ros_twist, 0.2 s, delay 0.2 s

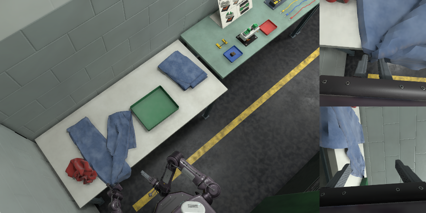R 478 29 136, 98 20 0, 0 0 100, 99. L 568 270 7, 50 0 -87, -1 -100 0, 22. Base. Camera 211 113 2206, 27 -24 -93, -64 -77 1

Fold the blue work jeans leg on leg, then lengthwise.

right_twist: {linear: {x: 0.000, y: 0.000, z: 0.000}, angular: {x: 0.00, y: 0.00, z: 0.00}}
right_gripper: {position: 0.099}
left_twist: {linear: {x: -0.004, y: 0.000, z: 0.004}, angular: {x: 0.00, y: 0.00, z: 0.00}}
left_gripper: {position: 0.022}
cmd_vel: {linear: {x: 0.000, y: 0.000}, angular: {z: 0.00}}
